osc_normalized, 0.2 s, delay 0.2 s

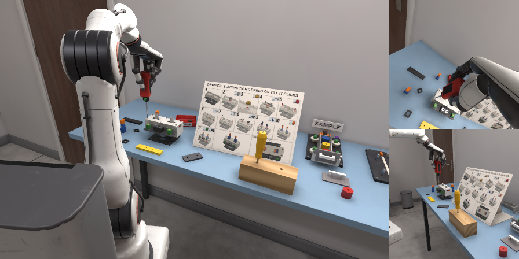R 651 68 1083, 1 0 -100, 94 -34 1, 35, tips 11 36 176, 34 88 177, 11 96 177, -15 61 79, -31 59 72. Base. Camera -354 -218 1391, 89 6 -46, 8 -100 2

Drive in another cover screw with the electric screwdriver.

[0.003, -0.002, 0.025, -0.007, -0.001, 0.207, 0.71, 0.010, 0.000, 0.000, 0.000, 0.000, 0.000, -0.004, -0.006, -0.003, 0.000, 0.000, 0.000, 0.000, 0.000, 0.000, 0.000, 0.000, 0.000]
